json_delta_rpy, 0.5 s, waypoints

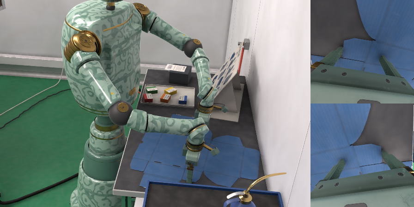R 543 -222 865, -2 4 -100, 18 -98 -4, 110. L 492 44 866, 1 -6 -100, 20 -98 6, 110. Base. Camera 921 -1423 1912, -36 78 -51, 90 43 3

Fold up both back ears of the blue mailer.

{"right": {"position": {"x": -1.6, "y": 12.5, "z": 25.0}, "rotation": {"roll": 1.6, "pitch": 0.6, "yaw": 0.4}}, "left": {"position": {"x": 1.7, "y": -8.5, "z": 24.9}, "rotation": {"roll": -1.8, "pitch": -0.5, "yaw": -0.4}}, "base": {"forward": 0.0, "left": 0.2, "turn_left": 0.0}}
